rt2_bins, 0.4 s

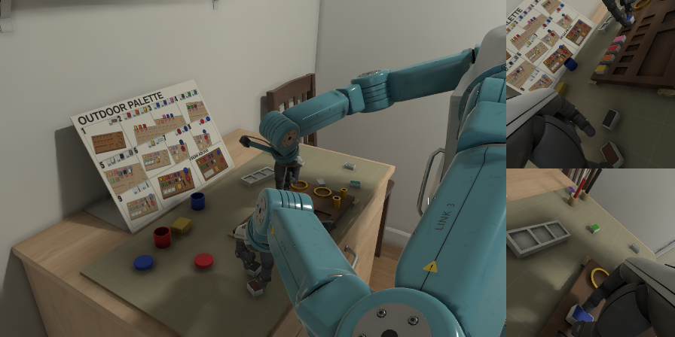R 492 -28 47, 6 10 -99, -2 -99 -10, 6, tips 15 31 124, 16 59 125, 7 45 64. L 386 278 56, 0 0 -100, -89 45 0, 25, tips 15 -19 124, 15 -75 125, 6 -44 74. Base. Camera 88 742 554, 49 -75 -45, -84 -55 0

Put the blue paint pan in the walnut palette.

0 127 127 122 114 137 125 255 129 128 128 128 128 128 128 128 128 128 128 128 128 128 128 189 128 128 128 128 128 128 128 128 128 128 128 128
